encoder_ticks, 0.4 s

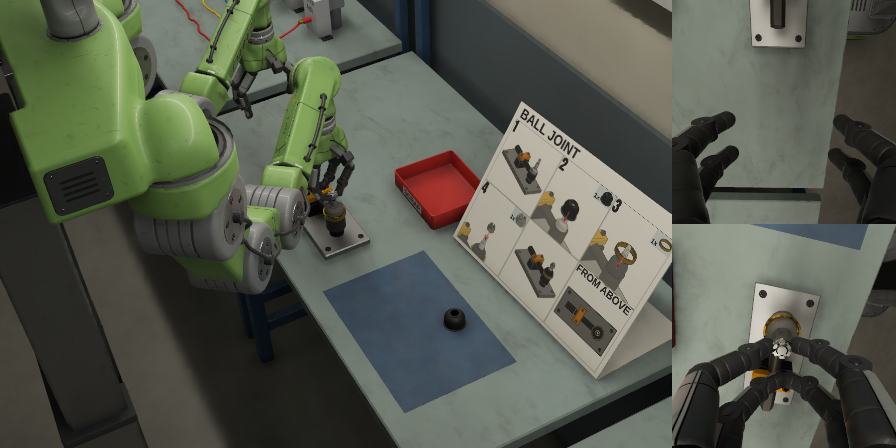R joints -51 28 27 52 129 136 -13, 420 222 116, -1 0 -100, -98 -22 1, 11, tips 18 -15 145, 18 12 146, -18 5 145, -18 -5 145. L joints 40 -10 76 50 69 -158 30, 412 471 181, 0 -1 -100, -100 0 0, 90, tips 18 53 146, 18 -53 146, -18 -53 146, -18 53 146. Torso joints 805. Base. Camera -70 -1061 1260, 27 69 -67, 90 -43 -8
1470,2364,2352,2644,3517,3599,1898,11,18,-15,145,18,12,146,-18,5,145,-18,-5,145,2497,1937,2910,2622,2837,245,2385,90,18,53,146,18,-53,146,-18,-53,146,-18,53,146,805,0,0,2048

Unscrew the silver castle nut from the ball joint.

1467,2340,2392,2628,3516,3597,1694,0,18,-2,139,18,-14,133,-18,-17,133,-18,17,133,2498,1939,2908,2621,2837,246,2385,90,18,53,146,18,-53,146,-18,-53,146,-18,53,146,805,0,0,2048
